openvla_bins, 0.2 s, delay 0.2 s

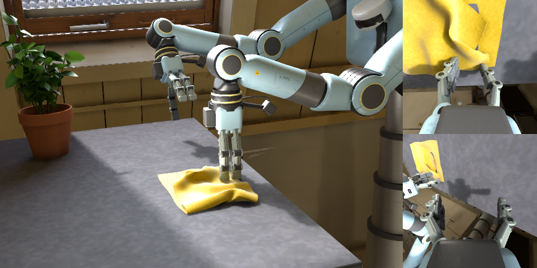R -50 -59 1243, 26 92 -28, -28 35 89, 104. L 55 79 1029, 2 96 27, -18 -26 95, 48. Camera 380, -5 -96 -28

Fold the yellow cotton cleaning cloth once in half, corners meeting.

128 128 128 128 128 128 255 128 128 128 128 128 128 118
